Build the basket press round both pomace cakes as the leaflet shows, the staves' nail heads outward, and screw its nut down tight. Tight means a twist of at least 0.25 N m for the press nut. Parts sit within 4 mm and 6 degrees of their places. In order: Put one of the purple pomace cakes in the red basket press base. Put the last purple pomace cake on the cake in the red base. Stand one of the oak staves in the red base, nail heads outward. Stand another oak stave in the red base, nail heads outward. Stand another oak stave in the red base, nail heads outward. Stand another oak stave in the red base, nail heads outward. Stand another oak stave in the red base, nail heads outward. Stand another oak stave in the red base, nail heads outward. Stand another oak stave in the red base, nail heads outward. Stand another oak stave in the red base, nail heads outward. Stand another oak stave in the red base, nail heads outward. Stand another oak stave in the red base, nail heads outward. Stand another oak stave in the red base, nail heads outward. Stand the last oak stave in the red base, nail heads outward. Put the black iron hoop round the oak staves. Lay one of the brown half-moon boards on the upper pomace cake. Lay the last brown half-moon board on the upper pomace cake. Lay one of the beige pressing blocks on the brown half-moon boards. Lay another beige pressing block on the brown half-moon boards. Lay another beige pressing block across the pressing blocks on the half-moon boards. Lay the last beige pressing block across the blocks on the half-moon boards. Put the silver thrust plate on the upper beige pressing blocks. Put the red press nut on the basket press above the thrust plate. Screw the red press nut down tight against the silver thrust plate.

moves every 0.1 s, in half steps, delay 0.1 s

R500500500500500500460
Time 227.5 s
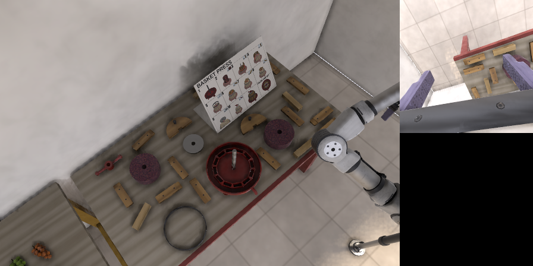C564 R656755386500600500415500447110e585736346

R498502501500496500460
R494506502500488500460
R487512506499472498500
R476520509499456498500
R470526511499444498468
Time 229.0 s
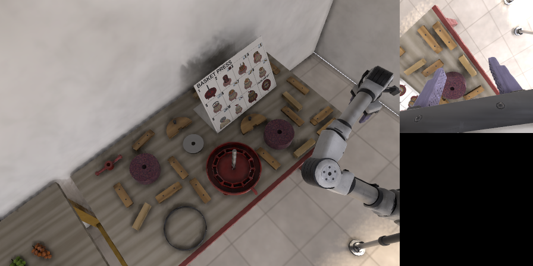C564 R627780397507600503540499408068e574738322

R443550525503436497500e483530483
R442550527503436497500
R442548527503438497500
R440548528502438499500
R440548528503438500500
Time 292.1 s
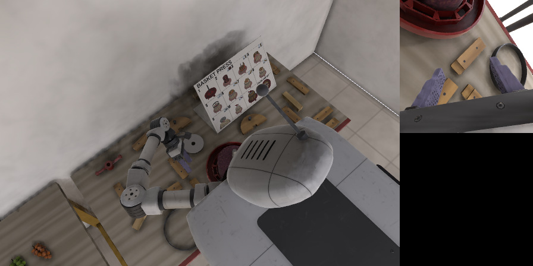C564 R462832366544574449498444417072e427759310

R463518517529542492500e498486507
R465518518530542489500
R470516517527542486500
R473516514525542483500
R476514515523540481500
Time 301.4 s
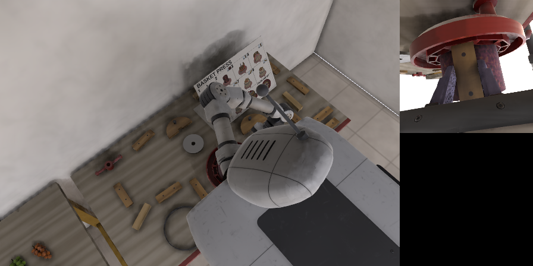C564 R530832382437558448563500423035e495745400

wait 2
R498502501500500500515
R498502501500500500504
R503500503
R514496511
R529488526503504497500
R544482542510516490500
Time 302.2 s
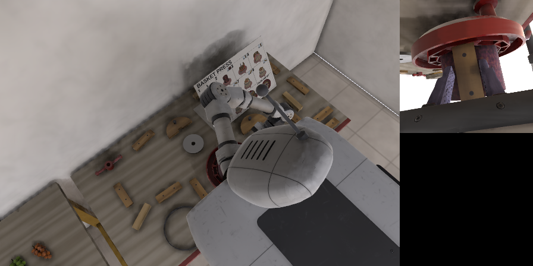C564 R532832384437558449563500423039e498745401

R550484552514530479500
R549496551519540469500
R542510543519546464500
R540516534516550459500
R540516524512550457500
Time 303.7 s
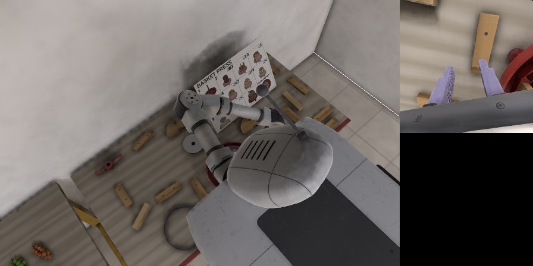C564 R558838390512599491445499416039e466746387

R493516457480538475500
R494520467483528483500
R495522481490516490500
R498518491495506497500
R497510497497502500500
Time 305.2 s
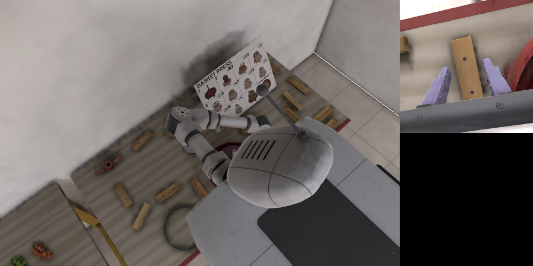C564 R558852380524593471425500434051e462760383

R500516500
R500510500
R500506500
hold
hold
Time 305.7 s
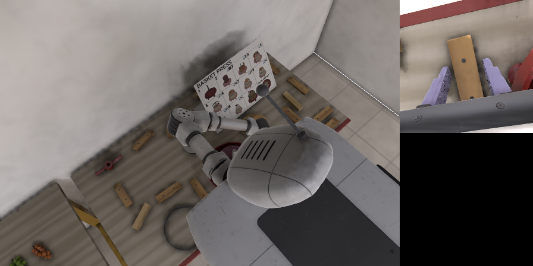C564 R558856380525593472425500434051e463761383

hold
R500500500500498500480
hold
hold
hold
hold
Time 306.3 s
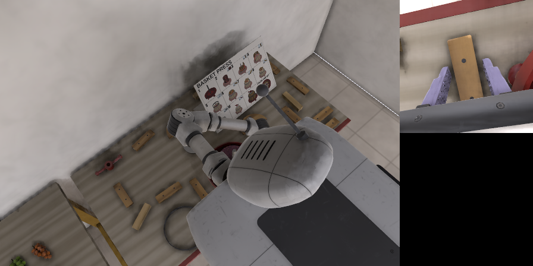C564 R558856380525593472425500433041e463761383

hold
hold
R500500500500500500494
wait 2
R500492500
R503478500
R512454498504498505500
R525428493509492508500
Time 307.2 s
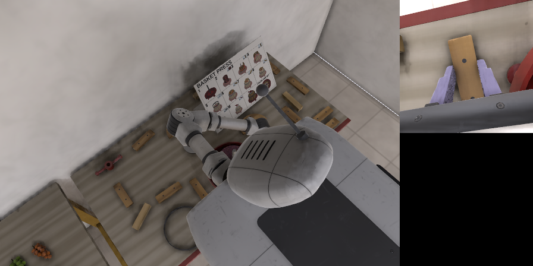C564 R558853380524593472426500433035e463758384

R539412484514488514500
R551408477518484519500
R555410473520480525500
R555416473524476530500
R551428474526472535500
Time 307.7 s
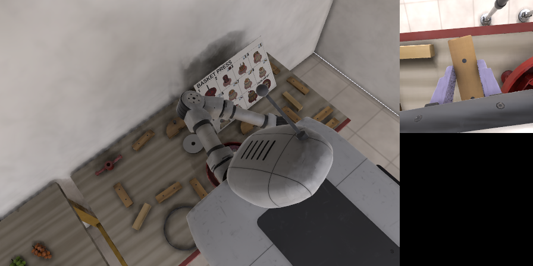C564 R570829375510599491436499423035e484739396

R544444475526468541500
R531462478525468544500
R516478482524468545500
R500488487521466548500
R482492491517466550500
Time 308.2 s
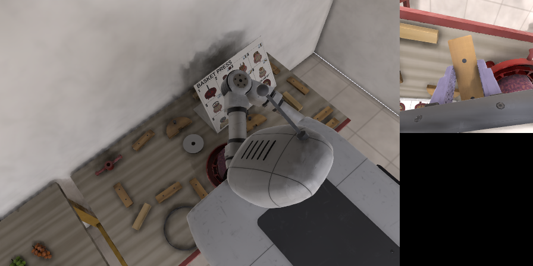C564 R578817369475596510459499409035e518729401

R466496496514466553500
R452500501512466552500
R437506505507468553500e545510492
R425514512503468552500e531504493
R414520518502470547500
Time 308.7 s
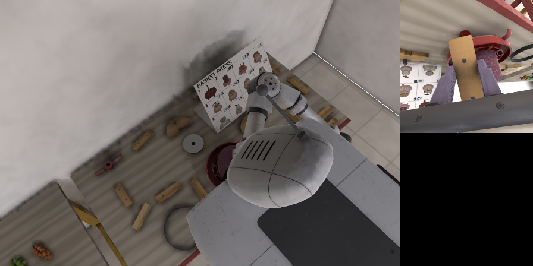C564 R565817368426567504494499400035e540730398

R405526520498472542500
R406530517498478535500
R415532510497484525500
R433526503498492517500
R454516501499496508500
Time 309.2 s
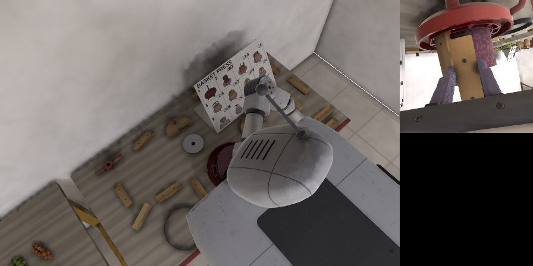C564 R542824372409539485516499401035e533740401

R473510499
R487506497
R493502498
hold
R500500500
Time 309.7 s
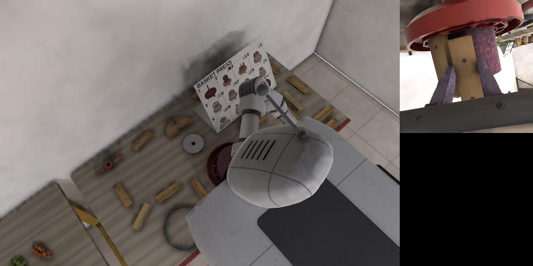C564 R536826372409537484517499401035e531740401

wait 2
R499502498
R495504497
R492506496501502502500
R490506498
R493506498
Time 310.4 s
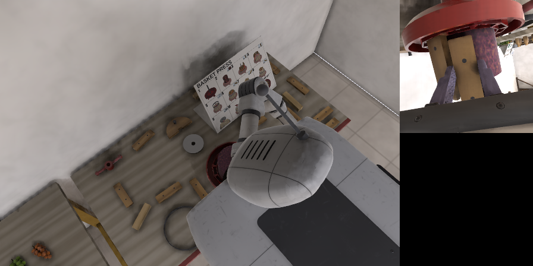C564 R535827371408537485516500401035e531741401

R496506501
R498508501
R500510500
R500512500
R500512500
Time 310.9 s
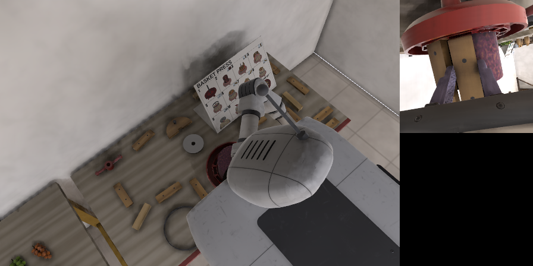C564 R534830371408537485516500401035e531743401

R500510500
R497512500
R497512500
R497510500
R497510500
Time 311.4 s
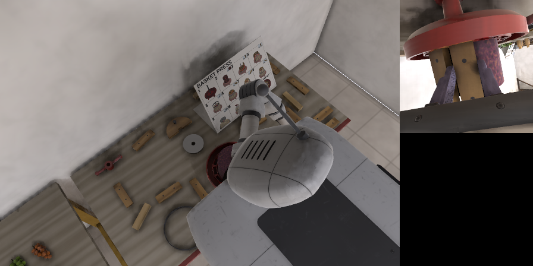C564 R534832371408537485516500401035e531745401

R499510498
R499508498
hold
R497502500
hold
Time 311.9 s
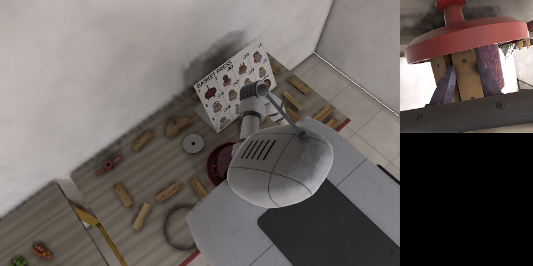C564 R534834371408537485516500401035e532746401

hold
R500500500
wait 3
R500500500500500500515
R500500500500500500504
hold
R513498503
R528494506500500497500
R549490517503496485500
R567486528506492469500
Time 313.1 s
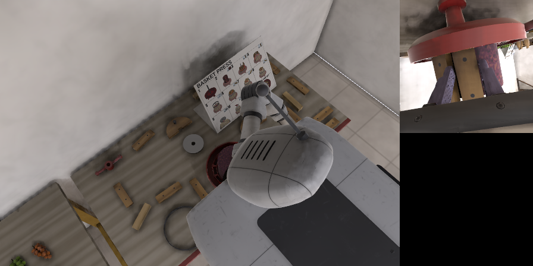C564 R538834372409539485516500401039e533745401

R574496541509488454500
R573506549513486446500
R577512554514486445500
R583514559514486445500
R587516563516486446500
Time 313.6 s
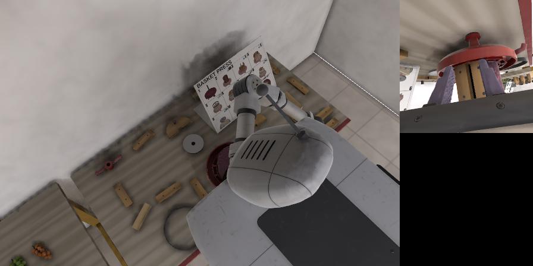C564 R559834384437576482527500404039e522737402

R591514568518486446500
R592512572520486448500
R593512574521486450500
R593512577521486450500
R594510575522488451500
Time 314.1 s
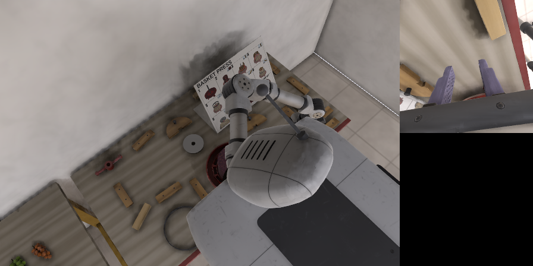C564 R581837401477597491539500408039e516738402

R593510574525486451500
R592508572527486450500e493518501
R588506570527486450500e490520500
R582504570529486450500
R574506563532486451500
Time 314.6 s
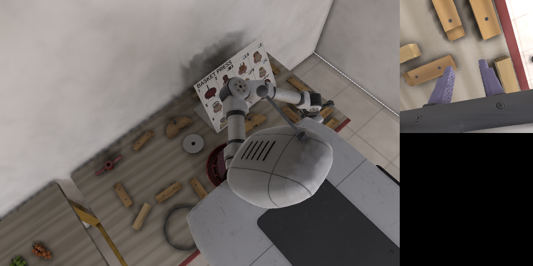C564 R608839423526595516552500414039e513745402

R567506554532486451500
R554510544527488457500
R539516533524490466500
R525522518516494479500
R511522507510496490500
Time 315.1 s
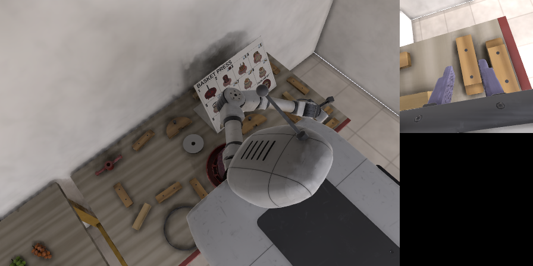C564 R623842435555573541560499420039e509764401

hold
R500506500
hold
hold
R503504500499500498512
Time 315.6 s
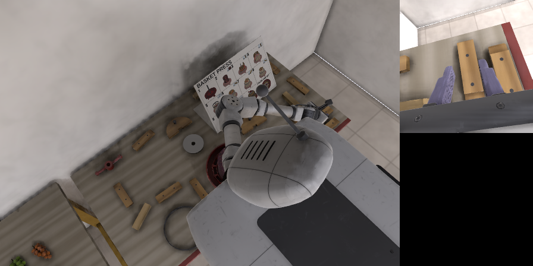C564 R623845436556570544561500421039e509768400

R504508502
R509514505500502500500
R512522508
R512530508
R509532505
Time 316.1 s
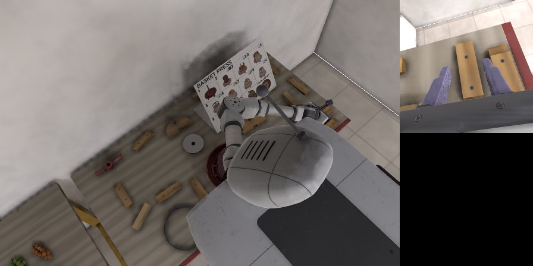C564 R625849437557570543561499421051e512771399

R505528503
R503522503
R502516499e506504498
R502510499e504498499
R500504500e503500500
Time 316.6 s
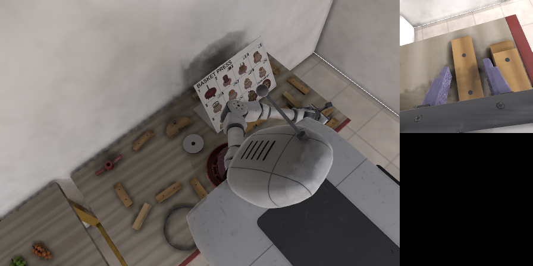C564 R627855438557570543561500420051e514774399

Re500502500
hold
hold
R500500500500500500480
hold
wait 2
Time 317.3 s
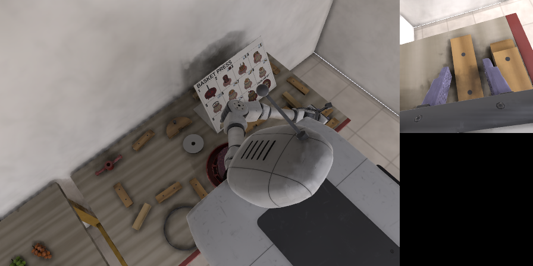C564 R627855438557570543561500421051e514774399

hold
hold
hold
R500500500498500501494
R500498500
R500486500
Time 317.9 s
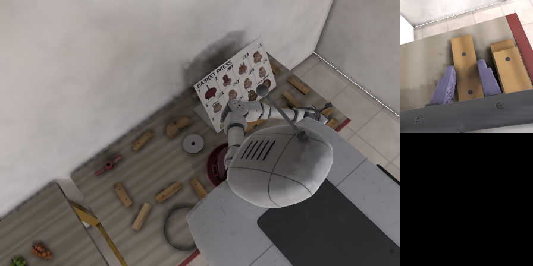C564 R627855438556571543561499421035e514773399

R494468499497498503500
R472448494490490510500
R447436489482482519500
R421444482476476527500e480408514
R403458476470472530500e475416507
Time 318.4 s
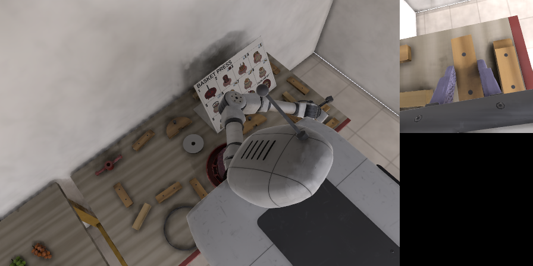C564 R616842435542582540570499428035e510758402

R392470472467472529500e464432501
R384478471466472528500e453450497
R382486469466472525500e447462492
R383492466466474522500e442470488
R383490463467476519500
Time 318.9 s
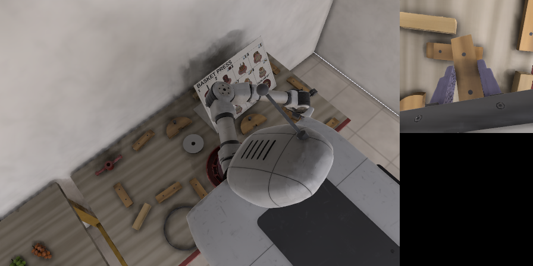C564 R585836427513597519586499449035e497744400

R383490461468476518500
R386486464467476516500
R386486464466476515500
R386484464464476513500
R385482462465474510500
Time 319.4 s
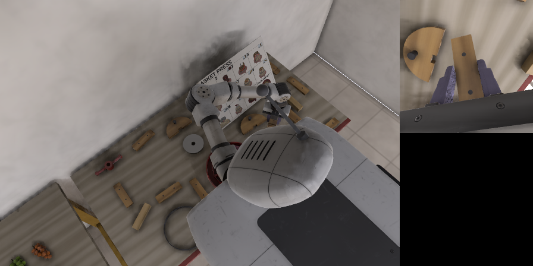C564 R555832417498599490595499469035e479740394

R386480464464474509500
R390478463462474507500
R393476463461474506500
R395472462458474506500
R400472462456472502500
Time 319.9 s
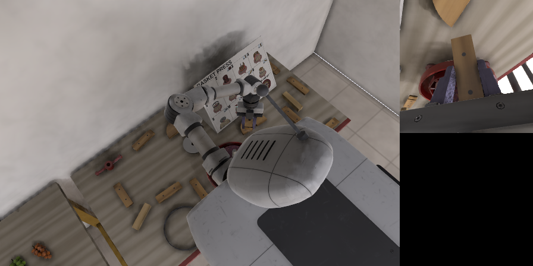C564 R525826407498590456600499494035e461739383

R410476459454470501500
R430486451460474499500
R450496445470480498500
R474504452482488499500
R491508466492494499500
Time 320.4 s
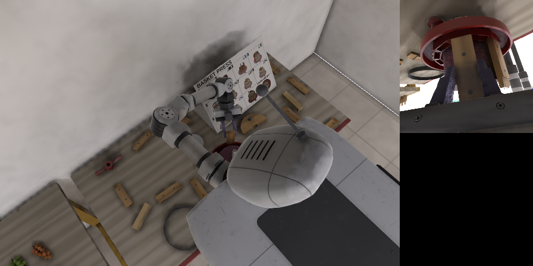C564 R509822394511572431599499515035e450742373

R501508482497498500500
R502504490
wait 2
R500500500
hold
R499500498
R499502496
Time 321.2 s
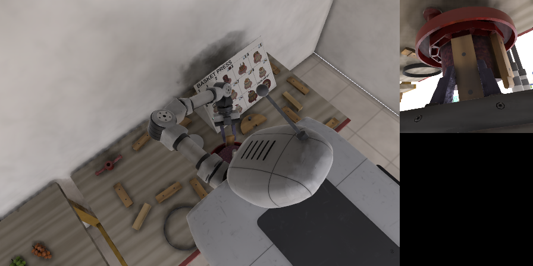C564 R509824391512571431599500516035e449743372

R499506493
R498508491500498500500
R498508491
R499508493
R500508497
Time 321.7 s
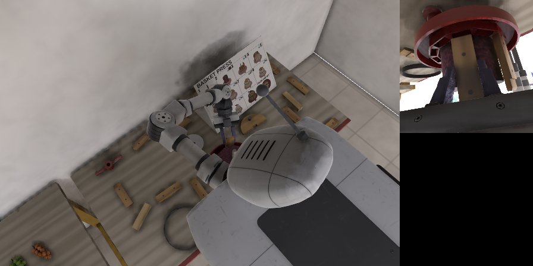C564 R509825389512571431599500517035e448744371

R500510500
R500510500
R500512500
R498512501
R498512501
